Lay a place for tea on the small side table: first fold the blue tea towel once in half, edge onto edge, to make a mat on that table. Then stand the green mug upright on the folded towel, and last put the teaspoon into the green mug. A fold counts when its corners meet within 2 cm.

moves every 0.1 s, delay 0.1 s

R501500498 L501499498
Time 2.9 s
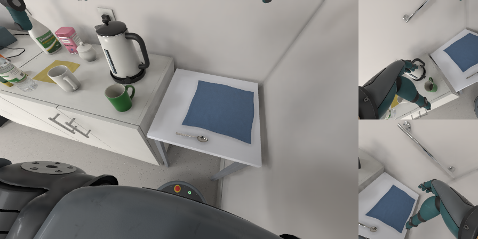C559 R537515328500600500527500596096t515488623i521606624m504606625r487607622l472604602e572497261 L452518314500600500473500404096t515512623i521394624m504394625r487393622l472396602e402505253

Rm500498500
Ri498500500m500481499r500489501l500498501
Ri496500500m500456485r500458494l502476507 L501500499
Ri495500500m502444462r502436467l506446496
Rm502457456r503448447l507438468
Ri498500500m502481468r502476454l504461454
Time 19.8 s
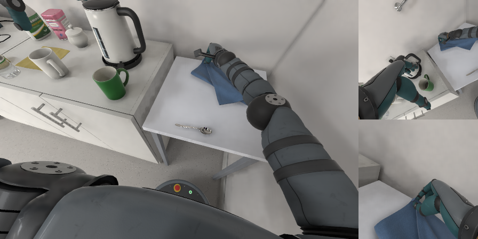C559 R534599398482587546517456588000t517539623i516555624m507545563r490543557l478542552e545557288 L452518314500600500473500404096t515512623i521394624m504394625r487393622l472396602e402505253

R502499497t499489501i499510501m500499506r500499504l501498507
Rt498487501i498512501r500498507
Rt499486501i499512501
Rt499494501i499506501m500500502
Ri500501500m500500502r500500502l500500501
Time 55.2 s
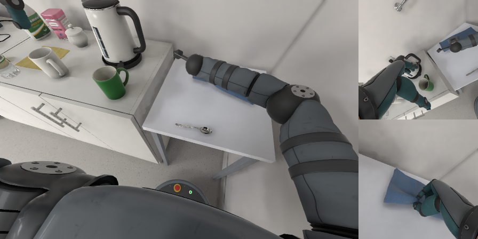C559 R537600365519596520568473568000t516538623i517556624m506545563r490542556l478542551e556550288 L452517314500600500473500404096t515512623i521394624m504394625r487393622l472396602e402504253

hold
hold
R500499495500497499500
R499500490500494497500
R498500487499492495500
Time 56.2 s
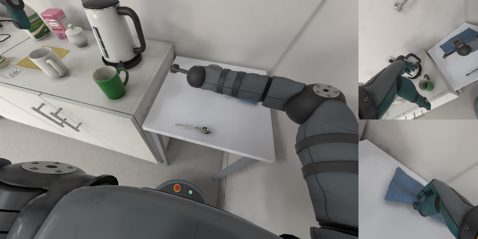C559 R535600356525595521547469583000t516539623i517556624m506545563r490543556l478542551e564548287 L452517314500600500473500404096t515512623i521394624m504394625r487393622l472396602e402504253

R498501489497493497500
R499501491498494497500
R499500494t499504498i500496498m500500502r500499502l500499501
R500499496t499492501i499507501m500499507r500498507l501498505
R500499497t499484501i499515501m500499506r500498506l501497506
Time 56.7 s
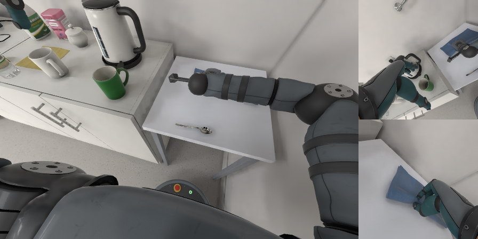C559 R534601352528594521537470588000t516538623i516558624m506544565r490542558l478541552e568546286 L452517314500600500473500404096t515512623i521394624m504394625r487393622l472396602e402504253

R500499497t499482501i499516501m500499508l501499505
R500499497t499488501r500500502
R500498497t500495500i500504500r500500502l500500502
R499499497m500500502r500500502
R499498497i500499500r500500502l500500502
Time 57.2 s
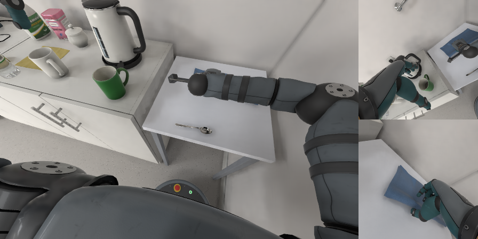C559 R533600351528594521537470588022t515521624i515573625m506543573r490541563l478539557e568546286 L452517314500600500473500404096t515512623i521394624m504394625r487393622l472396602e402504253

R499493496r500500502
R500485496
R500479496
R500474497r500500501
R500470498
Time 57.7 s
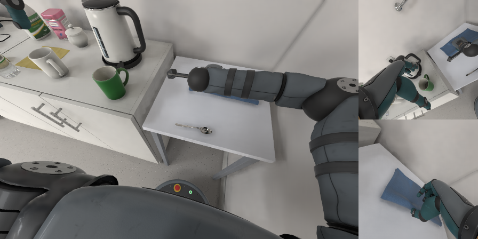C559 R533592349528594521537470588022t515521624i515572625m507543574r490541566l478539559e569541285 L452517314500600500473500404096t515512623i521394624m504394625r487393622l472396602e402504253

R501469499
R501480499
hold
R500499499
hold
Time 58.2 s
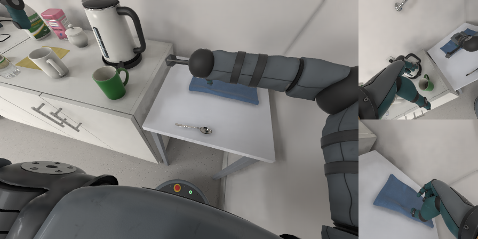C559 R533583350528594521537470588022t515521624i515572625m507543574r490541566l478539559e569537285 L452517314500600500473500404096t515512623i521394624m504394625r487393622l472396602e402504253

hold
hold
R501498499 L501498498
R501494499e500497501 L501494498e500493501
R501488498e500491501 L501487499e499487501
R501482498e500484500 L500481499e500482502
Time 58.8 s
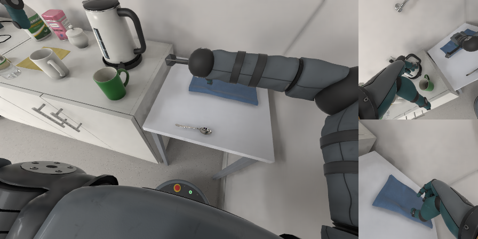C559 R533583349528594521537470588022t515521624i515572625m507543574r490541566l478539559e569537285 L452517314500600500473500404096t515512623i521394624m504394625r487393622l472396602e402504253

R501477499e499480500 L500477498e502479501
R501475499e499478500 L501475498e503477501
R501478499e499480500 L501478499e502478501
R500480499e499481501 L501480499e500480501
R500480499e499481501 L501480498e500480501
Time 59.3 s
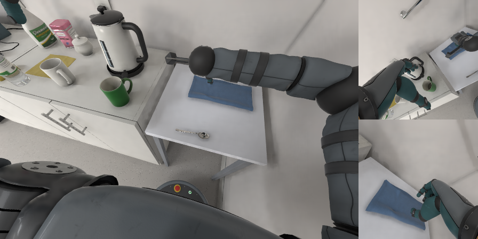C559 R533582349528594521537470588022t515521624i515572625m507543574r490541566l478539559e569538285 L452516314500600500473500404096t515512623i521394624m504394625r487393622l472396602e403505253

R500479498e499480500 L501479498e500480501
R501480498e499481500 L501481498e500480501
R501481499e499481500 L501481499e500480501
R501480499e499481500 L501480499e500480502
R501479499e499480500 L500478499e501479502
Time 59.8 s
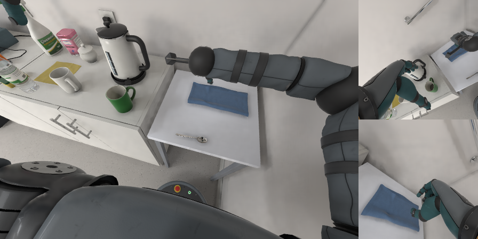C559 R533582349528594521537470588022t515521624i515572625m507543574r490541566l478539559e569538284 L452516314500600500473500404096t515512623i521394624m504394625r487393622l472396602e403505253

R501480499e499481500 L500479498e500480501
R501480498e499482501 L501481498e500480501
R500479498e499481501 L501480498e500480501
R500480499e499480500 L501479498e500480501
R501483499e499482501 L501483498e499482502
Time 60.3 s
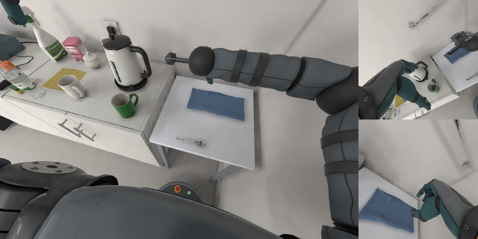C559 R533582349528594521537470588022t515521624i515572625m507543574r490541566l478539559e569538284 L452516314500600500473500404096t515512623i521394624m504394625r487393622l472396602e403505253

R501489499e499487501 L501489499e497486502
hold
hold
R501499498
hold
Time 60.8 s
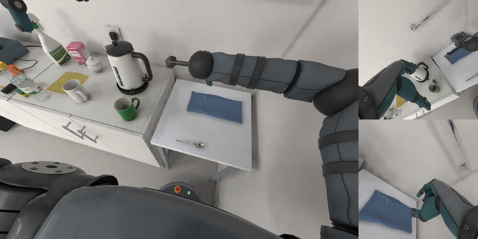C559 R533584349528594520537470588022t515521624i515572625m507543574r490541566l478539559e569538285 L452518314500600500473500404096t515512623i521394624m504394625r487393622l472396602e402505253

hold
R499478499 L497521504498491494500
R497457500500500499500 L493544510496483489500
R496450500 L491553513496481488500
R496451500 L491553513496481489500
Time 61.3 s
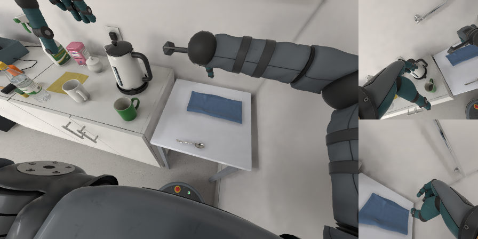C559 R532572350529594521537469588022t515521624i515572625m507543574r490541566l478539559e568533284 L450530317511599497489498401096t515512623i521394624m504394625r487393622l472396602e398511254

R498451500 L493552512497483492500
R499452499500500499500 L494552513498485496500
R498452499 L494551513499488501500
R497451500 L494551513500491504500
R498451500500501499500 L493552513500493507500
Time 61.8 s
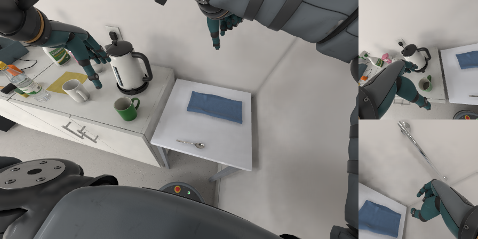C559 R530546350530593520536469588022t515521624i515572625m507543574r490541566l478539559e564519281 L447559326521598497516494401096t515512623i521394624m504394625r487393622l472396602e391533262

R498452499 L493552513500494509500
R497453499 L493552514501494509500
R498456500 L493552515501494509500
R499472499 L493552515501493509500
L493549513501494508500
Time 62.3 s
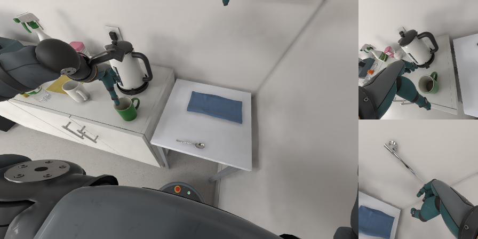C559 R528521351530593520537469588022t515521624i515572625m507543574r490541566l478539559e553508277 L442588334506600500528498404096t515512623i521394624m504394625r487393622l472396602e392540268

L495530507500496506500
L498510501
hold
hold
hold
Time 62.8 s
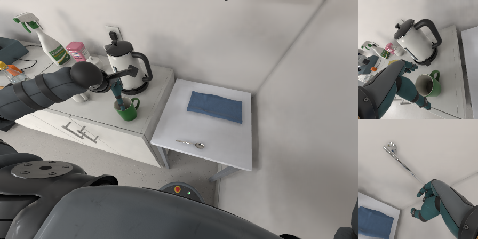C559 R528520351531593520537469588022t515521624i515572625m507543574r490541566l478539559e552507277 L440599337500600500533500406096t515512623i521394624m504394625r487393622l472396602e394551273

hold
L500499499
L500498499
hold
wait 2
L500511499
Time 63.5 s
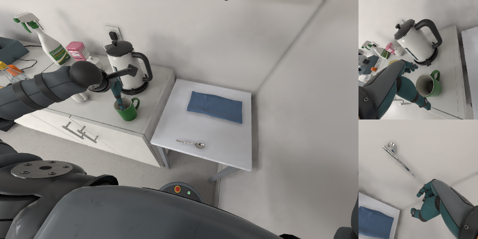C559 R528520351531593520537469588022t515521624i515572625m507543574r490541566l478539559e552507277 L440599337500600500533500406096t515512623i521394624m504394625r487393622l472396602e394551273

L499522500
L499524500
L500522500
L501520499
L501519499
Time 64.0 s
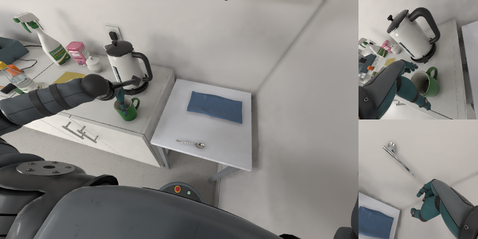C559 R528520351531593520537469588022t515521624i515572625m507543574r490541566l478539559e552507277 L440611338500600500533500405096t515512623i521394624m504394625r487393622l472396602e395555273

L500518499
L500516498
L501509498
L501503499
hold
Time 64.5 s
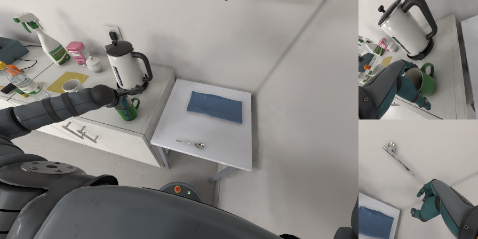C559 R528520351531593520537469588022t515521624i515572625m507543574r490541566l478539559e552507277 L440617338500600500533500406096t515512623i521394624m504394625r487393622l472396602e395558273

Lt500498501m500503500r500503500l500502501
Lt500492501m500508500r500508500l500506503
Lt500489501m500512500r500512500l500508504
Lt500488500m500512500r500512500
Lt500488500m500512500r500512500l500504502
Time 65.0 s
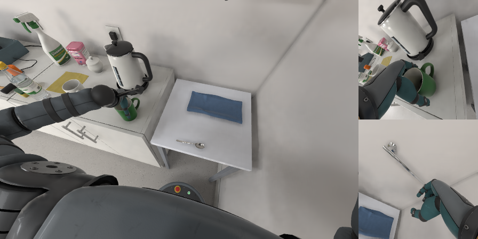C559 R528520351531593520537469588022t515521624i515572625m507543574r490541566l478539559e552507277 L440618338500600500533500406090t515503624i521394624m504403625r488403622l472402606e395558273

Lt500487500m500508500r500512500l501507503
Lt500496501i500502501m500501500r500497500l500501500
Lt500483500i500509503m500503500
Lt501469497i499517504m500508499
Lt502462494i499519504m500512499r500499500
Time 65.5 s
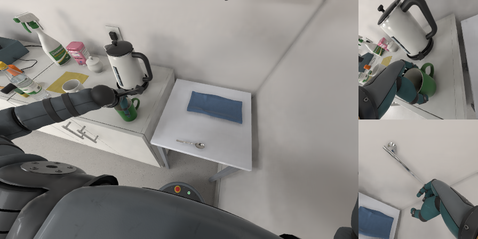C559 R528520351531593520537469588022t515521624i515572625m507543574r490541566l478539559e552507277 L440618338500600500533500406077t515494625i521398625m504407625r487407622l473408608e395558273

Lr500504500
Lt502461492i499515502m501515498r500505500l500499500
Lr500505500
Lr500503500
Li500510502m501516499r500499500
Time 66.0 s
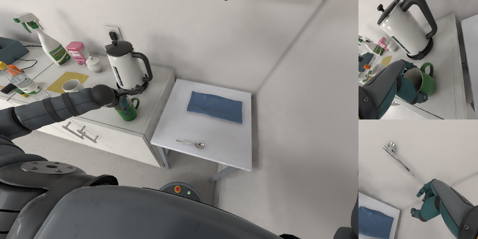C559 R528520351531593520537469588022t515521624i515572625m507543574r490541566l478539559e552507277 L440618338500600499533499406071t516493625i521406627m504407625r487411622l473407608e395558273

hold
hold
Li499514503r500501500
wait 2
Lm500513499
Lr500499500
L500498498
L500492498
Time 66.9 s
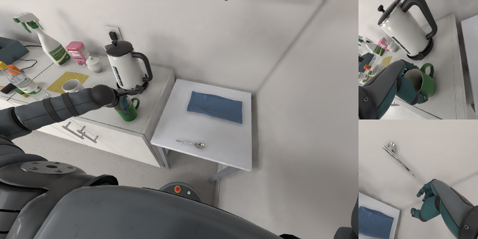C559 R528520351531593520537469588022t515521624i515572625m507543574r490541566l478539559e552507277 L440617338500600500533500406075t515494624i522401626m503409625r487410622l473407608e395558273

L501485499
L501481499501500500500m501513499r500501500
L501481499
L500487499i499510501m501515498r500504500
hold
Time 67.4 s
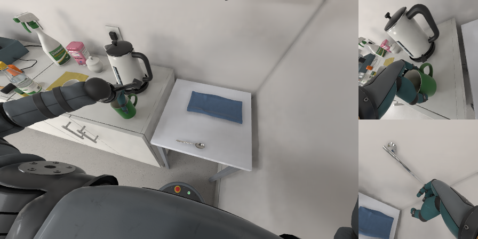C559 R528520351531593520537469588022t515521624i515572625m507543574r490541566l478539559e552507277 L440610338500600500533500406072t515493624i521404627m504408626r487409622l473407608e395555273

Lr500501500
Lr500499500
hold
Lr500501500
L501498498
L502498498
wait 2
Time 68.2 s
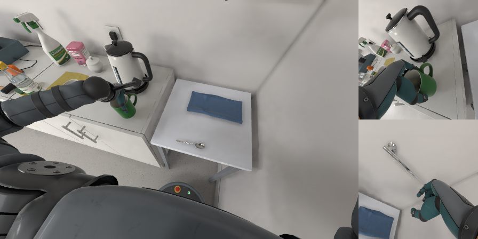C559 R528520351531593520537469588022t515521624i515572625m507543574r490541566l478539559e552507277 L440610338500600500533500406073t515494624i521404627m504408625r487410622l473407608e394554273

hold
L520498503500506500500
L540497508500513500500
L549497510500515500500
L549497510501515500500i498509502
L548496508501515500500
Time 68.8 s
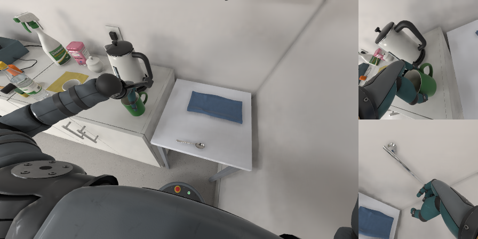C559 R529520351531593520537469588022t515521624i515572625m507543574r490541566l478539559e553507277 L454610341500600500518500402073t515494624i521404627m503408625r487410622l473407608e402567280

L547496508500515500500
L548497508500515500500
L548498508501515500500
L548498509501515499500e531506521
L547498509500515499500
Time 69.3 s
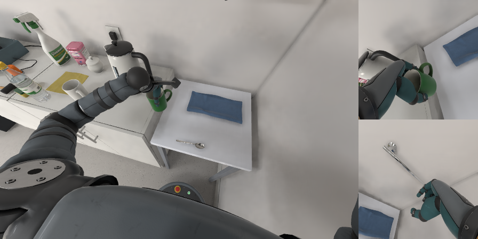C559 R528520351531593520537469588022t515521624i515572625m507543574r490541566l478539559e552506277 L482609347499600500487500401072t515493624i520405627m503407625r487409622l473407608e422578295

L547499508500514500500
L548501508501514500500
L547501508501515499500
L547502508501515499500
L547503508501514499500
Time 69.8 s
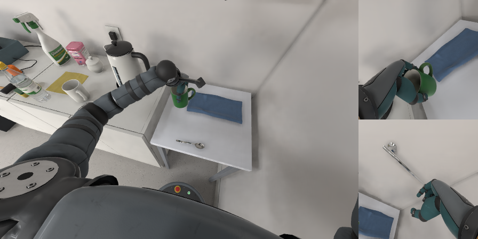C559 R528520351531593520537469588022t515521624i515572625m507543574r490541566l478539559e552506276 L505609352499600500462499407072t515492624i520405627m503407625r487409622l473407608e437579302

L547503509500514499500t501462493i500507501m502516499r500503500
L547504509500515500500
L547504508501515499500
L547504508501514499500
L546505508501514499500m501519498r501504500
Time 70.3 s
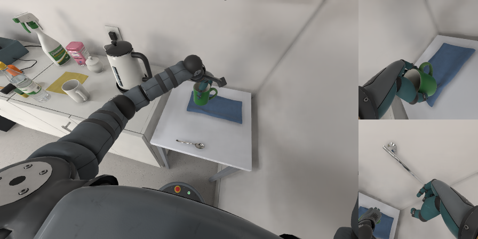C559 R528520351531593520537469588022t515521624i515572625m507543574r490541566l478539559e551506276 L531612357499600499438499422071t516491625i520406627m504406626r487409621l473407608e458577306

L541507507501513499500
L533511505501510499500e539482497
L520516503501506499500e527486497
L508519502e518494496
L501520500500500499500e511499496
